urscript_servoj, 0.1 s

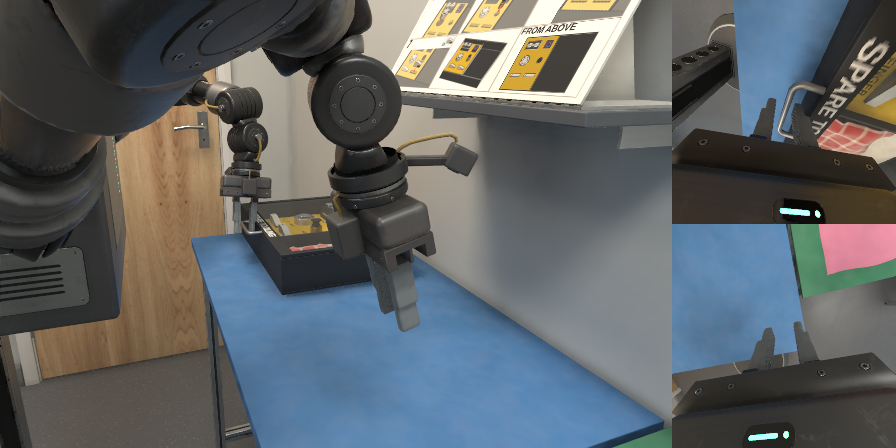R joints 147 61 -124 139 -78 15 -16, 399 -378 212, 26 0 -97, 0 -100 0, 28. L joints 115 61 -119 129 -67 19 69, 376 324 84, -13 -26 -96, 99 1 -14, 24. Torso joints 644. Base. Camera 183 -763 434, 35 89 -30, 93 -36 1
servoj([2.5593, 1.0688, -2.1594, 2.4329, -1.3626, 0.2649, -0.2819]) # right
rq_move(190) # right
servoj([2.0154, 1.0674, -2.0702, 2.2457, -1.1700, 0.3282, 1.2041]) # left
rq_move(200) # left
set_torso([0.644])
set_base([0.000, 0.000, 0.0000])

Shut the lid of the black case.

servoj([2.0376, 1.0734, -2.0625, 2.2420, -1.1886, 0.3535, 1.1985]) # left
set_base([0.000, 0.000, 0.0004])
